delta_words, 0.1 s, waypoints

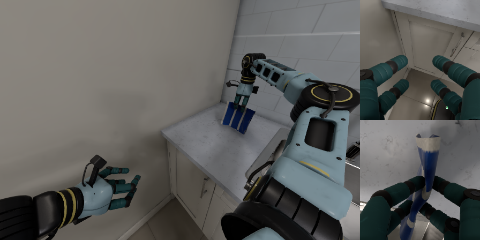R 312 293 562, 1 100 1, 56 -1 83, 1, tips 18 0 129, 19 17 130, -19 2 129, -19 -15 130. L -152 343 198, 39 62 68, 87 0 -49, 30, tips 19 23 131, 19 -23 131, -19 -23 131, -19 23 131. Camera 453, 0 55 84, 100 0 0

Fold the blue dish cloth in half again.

R left 10 down 20 near 10 tipaway 4 tipright 5 close 1t500503498i500495498m500493496r500508497 L up 1 near 1 tipaway 0i500500500m500499500r500500500
